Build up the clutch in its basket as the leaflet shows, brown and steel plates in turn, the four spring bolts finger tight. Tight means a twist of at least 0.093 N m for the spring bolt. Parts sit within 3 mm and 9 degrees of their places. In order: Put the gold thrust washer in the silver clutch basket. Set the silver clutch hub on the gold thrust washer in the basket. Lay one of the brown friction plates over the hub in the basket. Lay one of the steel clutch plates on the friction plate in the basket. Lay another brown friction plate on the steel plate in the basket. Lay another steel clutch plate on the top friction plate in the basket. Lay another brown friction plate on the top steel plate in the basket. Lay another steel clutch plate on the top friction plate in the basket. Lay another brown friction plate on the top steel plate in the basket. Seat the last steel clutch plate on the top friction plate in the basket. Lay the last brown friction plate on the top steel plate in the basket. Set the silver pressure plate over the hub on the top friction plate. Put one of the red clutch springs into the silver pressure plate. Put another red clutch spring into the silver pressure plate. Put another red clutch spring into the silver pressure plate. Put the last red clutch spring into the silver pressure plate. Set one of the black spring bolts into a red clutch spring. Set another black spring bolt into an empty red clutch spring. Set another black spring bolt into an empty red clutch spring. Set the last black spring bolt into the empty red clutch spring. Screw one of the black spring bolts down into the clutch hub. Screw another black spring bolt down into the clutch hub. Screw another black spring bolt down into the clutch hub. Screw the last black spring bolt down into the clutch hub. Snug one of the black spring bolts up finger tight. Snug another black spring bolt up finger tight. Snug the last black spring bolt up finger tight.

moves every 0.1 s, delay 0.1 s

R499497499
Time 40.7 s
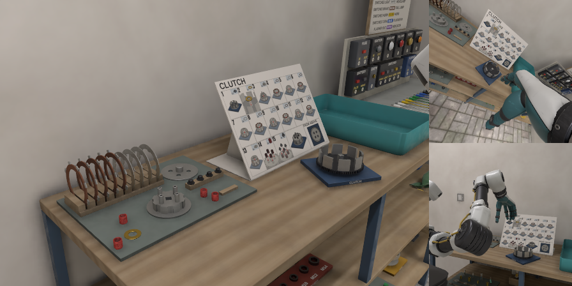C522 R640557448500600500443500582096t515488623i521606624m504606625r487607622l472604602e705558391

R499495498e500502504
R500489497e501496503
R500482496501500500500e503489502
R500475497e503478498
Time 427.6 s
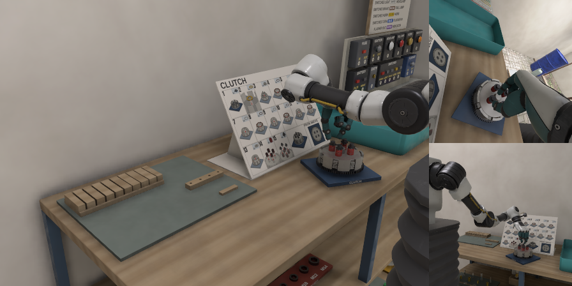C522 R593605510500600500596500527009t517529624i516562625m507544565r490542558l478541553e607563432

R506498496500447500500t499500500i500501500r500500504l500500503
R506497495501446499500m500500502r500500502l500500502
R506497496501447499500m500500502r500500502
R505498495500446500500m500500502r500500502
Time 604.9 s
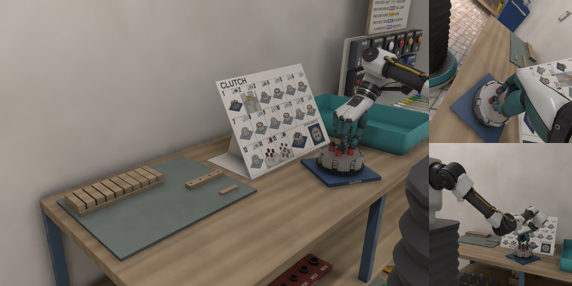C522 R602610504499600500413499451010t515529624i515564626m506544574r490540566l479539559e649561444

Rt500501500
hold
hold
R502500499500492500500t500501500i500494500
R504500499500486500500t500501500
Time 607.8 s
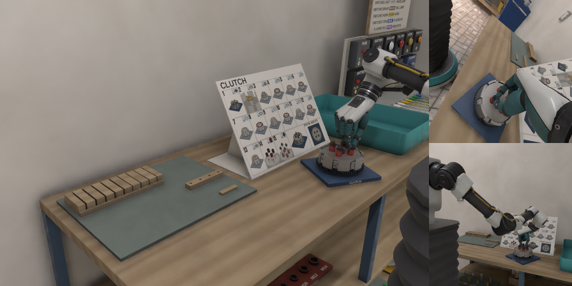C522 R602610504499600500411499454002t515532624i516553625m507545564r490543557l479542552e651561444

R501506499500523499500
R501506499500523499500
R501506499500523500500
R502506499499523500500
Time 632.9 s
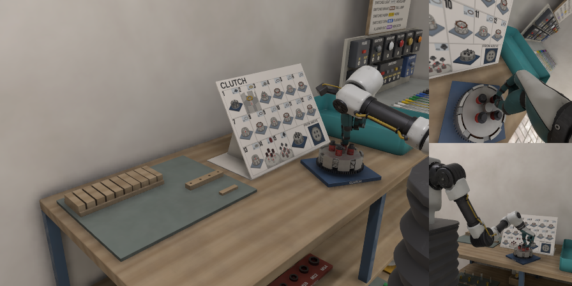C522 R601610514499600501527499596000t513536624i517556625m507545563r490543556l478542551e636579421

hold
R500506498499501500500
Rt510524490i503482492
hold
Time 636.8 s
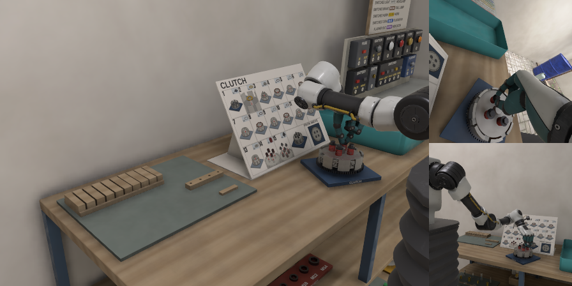C522 R602610513500600501597499525000t512536624i518556625m507545563r490543556l478542551e612564434

R499506497499514501500
R499505497499513501500
R499505497499509500500
hold
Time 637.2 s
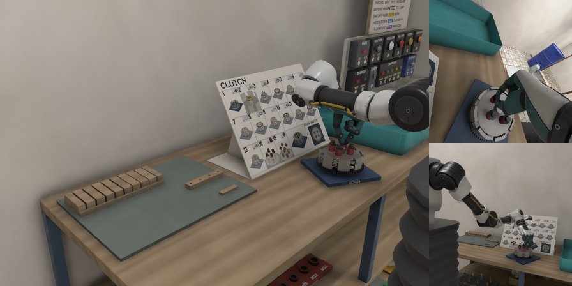C522 R602610513500600501600500509000t512536624i518556625m507545563r490543556l478542551e609560437

hold
hold
hold
R499505497499507501500
R499505497499513501500
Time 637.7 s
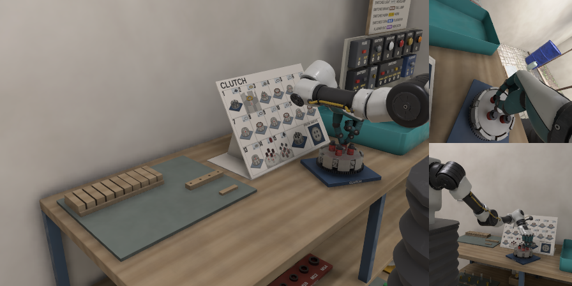C522 R602610513501600501600499506000t512536624i518556625m507545563r490543556l478542551e608559438

R498505497499517501500
R498506497499516501500
R498506497499511501500
hold
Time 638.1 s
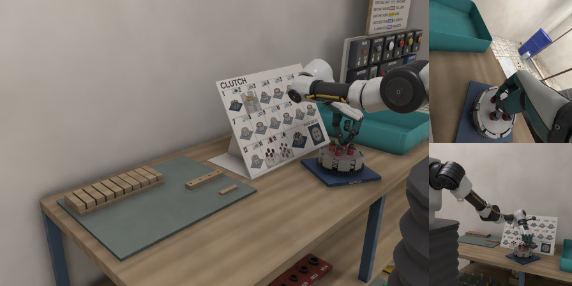C522 R601610514500600501599500487000t510537623i519556625m507545563r490543556l478542551e605551442

hold
hold
hold
R499502496t509512497i500490496
R499499496t500499500i500499500
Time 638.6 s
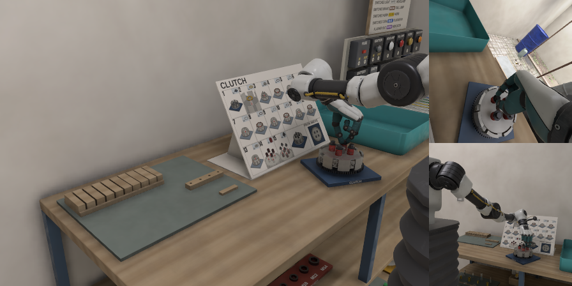C522 R602610514500600501599500483000t510537623i519556625m507545563r490543556l478542551e605549443

R499499496t500498500i500502500
Rt501496499i500505500
Rt503495500i499507500m500499503r500499502l500499501
R499499497t506494501i498508501m500499507r500500504l501498505
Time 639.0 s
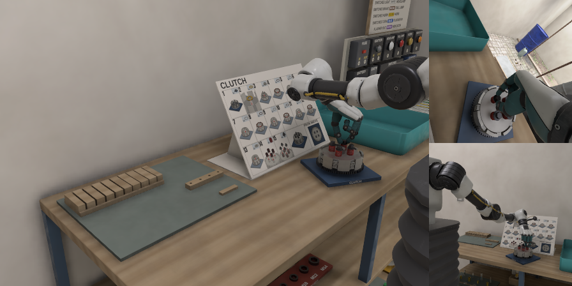C522 R601610513500600501599500483004t509533623i519559625m507545563r490543556l478542551e605551443

R500498498500500500500t504497501i497507501m500498507r500499504l501499503
Rt503499501i497503501m499499507r500498506l501499505
Ri498499500r500498505l500500503
Rr500499504
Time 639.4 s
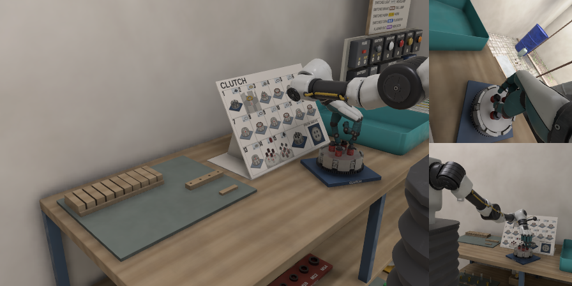C522 R601610513500600500599500483011t514529624i515567626m506543572r490541562l479540556e605551443

Rt501500500m500501502l500500502
Rr500500502
hold
Rl500499501
hold
Rl501499501
hold
R501497498500497500500
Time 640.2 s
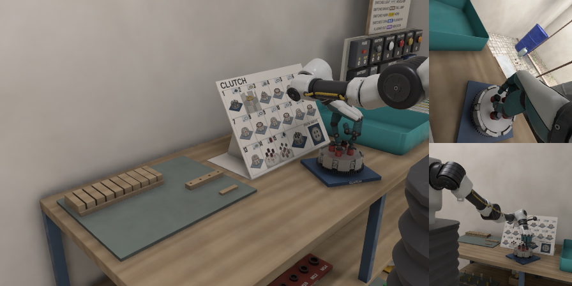C522 R601610513500600500599500483010t515529624i515565626m506544574r490540566l479539560e605551443

R501495498500491500500
R501496498500480500500
R500497498500467500500
R500499498500457500500
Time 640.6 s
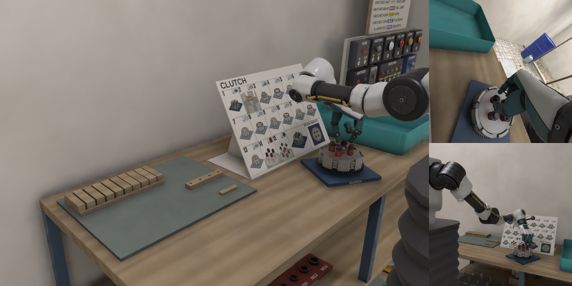C522 R601609513500600500600500502010t515529624i515565626m506544574r490540566l479539560e608556440

R501499499501451500500
R501499499501450500500
R501498499501449500500
R500498500500449500500
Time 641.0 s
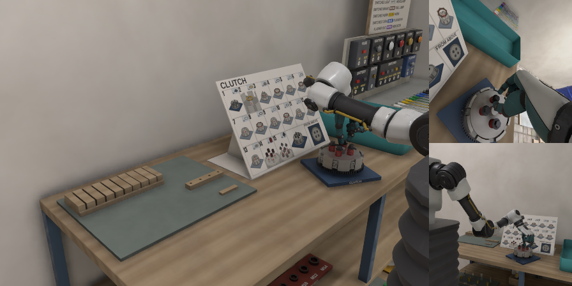C522 R601609513499600500577500564010t515529624i515565626m506544574r490540566l479539560e619572428

R500499500500449500500
R500500500500451500500
R500501499501456500500
R500500499501467501500
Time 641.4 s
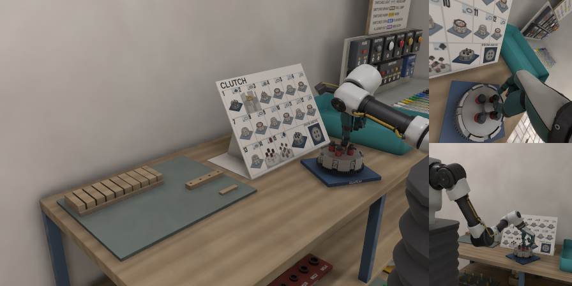C522 R601610514500600500518500598010t515529624i515565626m506544574r490540566l479539560e635579422

R499499499500482501500
hold
R499499499500499500500
hold
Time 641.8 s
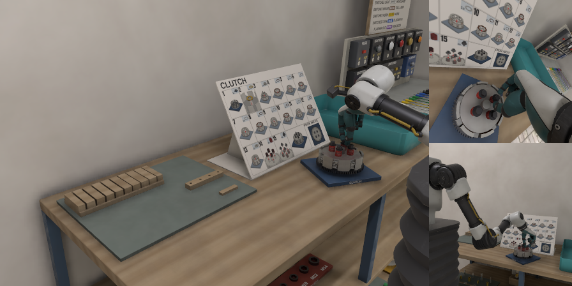C522 R601610513500600500495500600010t515529624i515565626m506544574r490540566l479539560e643579422

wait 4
R499499499
hold
hold
hold
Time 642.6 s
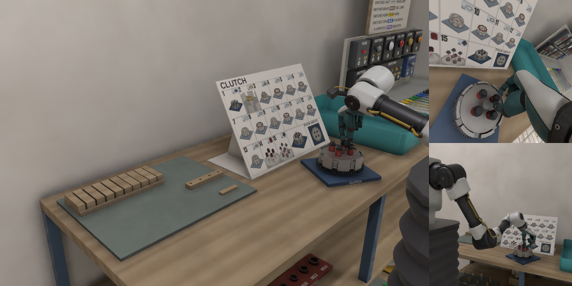C522 R601610514500600500495500600010t515529624i515565626m506544574r490540566l479539560e644579421

R499498499500494500500t500505500i501494500
R498497498500489500500
R498497498500491500500t500501500i501494500
Rt500502499i500498499
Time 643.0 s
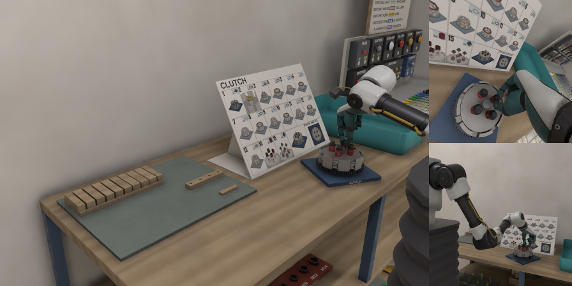C522 R601610513500600500486500599006t515532625i516561626m506544574r490540566l479539560e645579422

Rt501508498i501492497m500500499r500500499l500500499
Rm500500497r500500497l500500498
Ri501493498l500500498
Rt501508498i501493498m500500497r500500497l500500498
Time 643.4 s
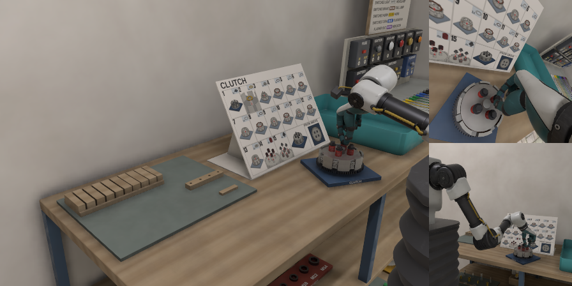C522 R601610513500600500485500599002t515534624i516558625m506544572r490540564l479539558e646579422

Rt501509497i502491497m500500497r500500497l500501498
R500500499t501510497i502490497m500500497l500501498
R500502499t501511496i502489496m500500497r499501498l500501498
R499503499t501512496i502488496l500501498
R499505498t501513496i502487495m500500498r500501498
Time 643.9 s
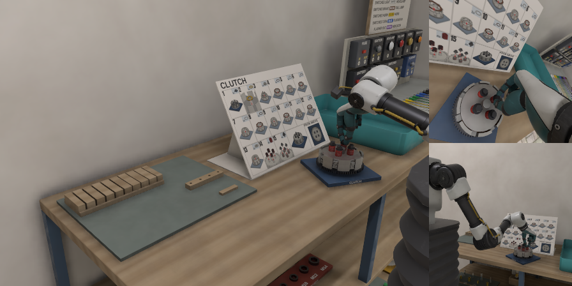C522 R601610513500600500485500599001t515534624i516557625m506544568r490541561l479540555e646579422

R499506498t501514496i502486495r500501498l500500498
Rt501516495i502485494m500500498
Ri503484493r500501499
Rt502518494i503483493m500500498r500501499l501501499
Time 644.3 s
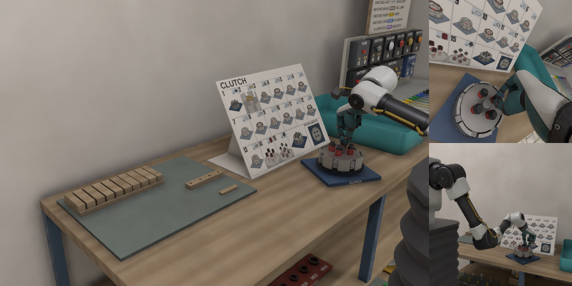C522 R601610514500600501485499599001t515535624i516557625m506544566r490542559l478540553e646579422

Rt502519493i503482493
R499505498499501500500t502520492i503481492r500500498
R500505498499509500500
R499505497499519500500t502521492i502480491m500501499l500500499
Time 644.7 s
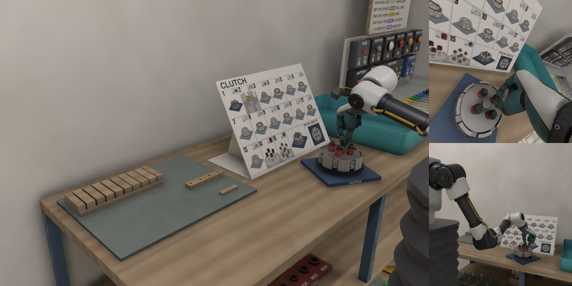C522 R601610514500600501486499599000t516535624i520557625m506544565r490543557l479541552e646579422

R498506497499524500500
R498506497499525499500
R499505497498525499500t505520492i499480491m500500499r500501499
R500505497498524499500
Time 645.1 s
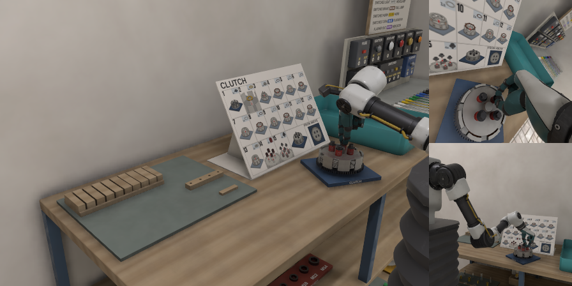C522 R601610514499600501514499599000t513536623i520556625m506545564r490542557l478541551e638580421

R500505497499515500500t508520492
hold
R499505497
Rt509520492i497480490
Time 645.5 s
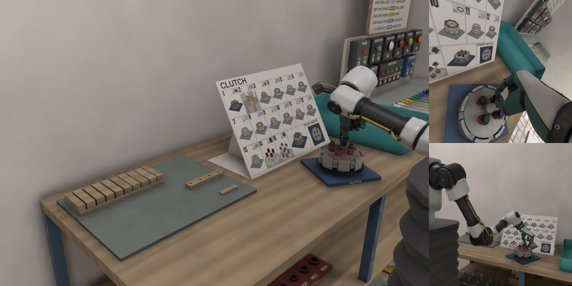C522 R601610514499600502535499594000t513537623i523556625m506545563r490543556l478541551e632579421

hold
R499505497498501499500t511520492i498479490
hold
Rt512520492i500480491
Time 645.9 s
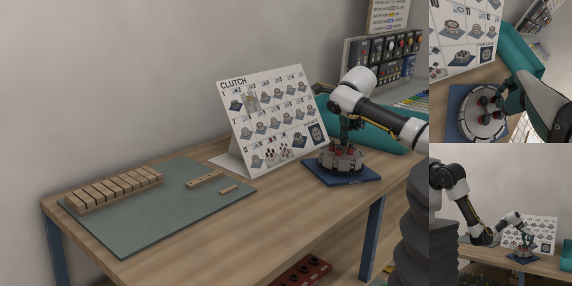C522 R601610514500600501536499593000t512536623i519556625m506545563r490543556l478541551e632579421

hold
R500505496499505500500t514521492i503481492
R500505496499513500500
R499505497499519500500
R498506498498521500500i500479490
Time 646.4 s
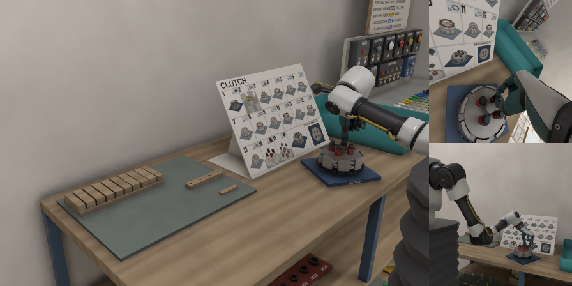C522 R601610513500600502543499590000t514536623i521556625m506545563r490543556l478541551e630578422

R498506498498517500500
hold
Rt517522491i503483493
R500505495499502500500
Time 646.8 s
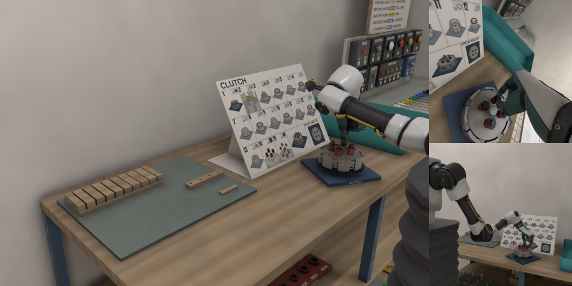C522 R601610514500600501561499580000t509535623i516556624m506545563r490543556l478541551e625576424

hold
hold
R500502496t513517494i502487495
R500499496t505506499i501495499
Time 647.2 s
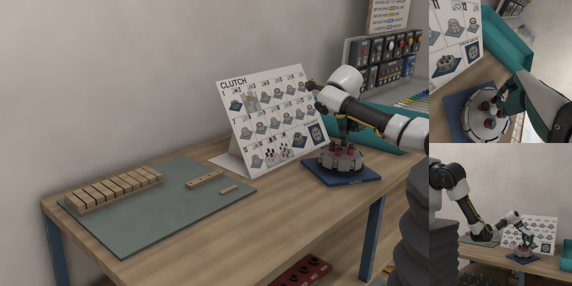C522 R601610514500600502561499579000t510535623i516556625m506545563r490543556l478541551e625576424

R500499496t500499500i500501500
Rt500497500i499503500
Rt501496500i499505500
hold
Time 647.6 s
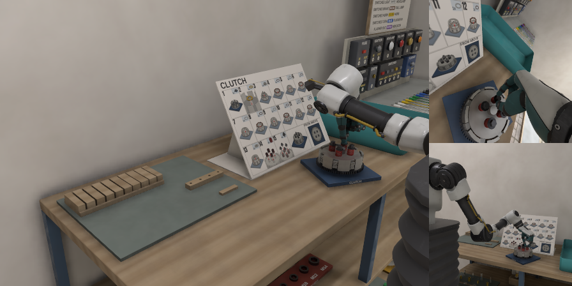C522 R600610514499600501562500579003t509533624i516558625m506545563r490543556l478541551e624576424

hold
Rt500499500
hold
hold
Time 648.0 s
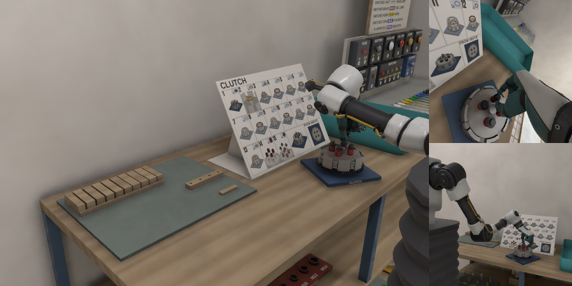C522 R601610513500600500562500578008t510531624i516562625m506545563r490543556l478541551e625576424

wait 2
R500490498500498500500i499500499
R499483497500495500500
R498484494500484500500
R496492490500470500500t502499501i500501501m500500503r500500503l500499503
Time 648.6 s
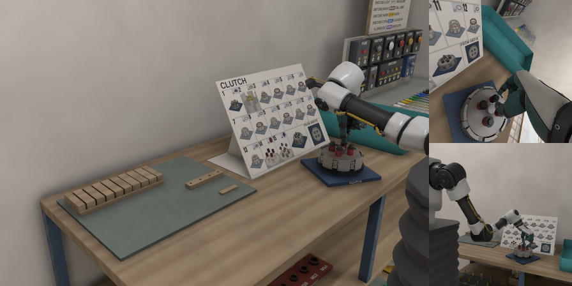C522 R601607513500600500560500580008t510530624i516562624m506545563r490543556l478541551e625576424

R494497487500459500500t504499501i500502501m500499506r500499504
R493498486500453500500m500499504r500496505l501497504
R492498485500450500500t503500500m500499506r500498505l501499505
R492498485500450501500t502500500m500501504r499500504
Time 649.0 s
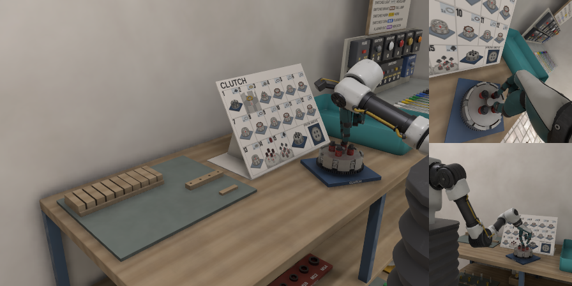C522 R598606509500600499513500599010t513529624i516564625m507544567r490541560l478540555e636581419

R493498486500453501500r500501503
R493498488500459501500m500500502r500500502l500500502
R494501490500468501500
R496505493500478501500m500500502r500499501
